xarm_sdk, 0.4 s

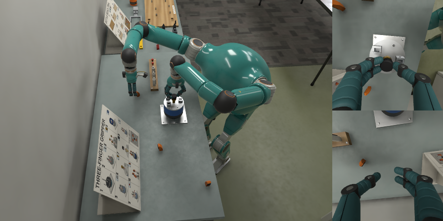R 518 -273 171, -1 1 -100, 66 75 0, 30, tips 0 -24 145, 12 22 146, -12 23 146. L 371 -105 166, -2 -8 -100, -82 57 -2, 21, tips 0 19 145, 12 -17 146, -12 -20 146. Base. Camera 1030 564 1153, -43 -48 -77, -75 66 0
right.set_servo_cartesian([517.7, -272.6, 171.0, -179.9, -0.6, 138.6])
right.set_gripper_position(200)
right.move_thumb(0.0, -24.0, 145.0)
right.move_index(11.5, 22.3, 145.9)
right.move_middle(-11.5, 23.3, 146.4)
left.set_servo_cartesian([371.5, -105.5, 166.0, -178.6, -4.2, -124.9])
left.set_gripper_position(138)
left.move_thumb(0.0, 18.8, 145.1)
left.move_index(11.5, -17.4, 146.1)
left.move_middle(-11.5, -20.3, 146.2)
base.move(0.0, 0.0, 0.0)

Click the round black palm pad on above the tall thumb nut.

right.set_servo_cartesian([517.6, -272.8, 171.0, -179.9, -0.6, 138.6])
right.move_thumb(0.0, -24.1, 145.0)
right.move_index(11.5, 22.1, 146.0)
right.move_middle(-11.5, 23.5, 146.3)
left.set_servo_cartesian([371.1, -105.7, 164.2, -178.6, -4.3, -125.0])
left.set_gripper_position(38)
left.move_thumb(0.0, 9.8, 142.1)
left.move_index(11.5, -12.4, 145.1)
left.move_middle(-11.5, -10.3, 143.2)
base.move(0.0, 0.1, 0.0)
